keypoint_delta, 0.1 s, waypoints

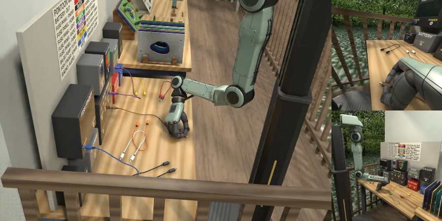R 140 965 1268, 38 88 -30, -61 0 -79, 0, tips 22 41 128, 25 68 130, 8 53 86, -14 48 76. Base. Camera 964, 3 54 84, 100 -6 0

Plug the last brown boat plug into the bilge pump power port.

R498489500500501500500501500t501508497i501493496m500500495r500501496 B500500500
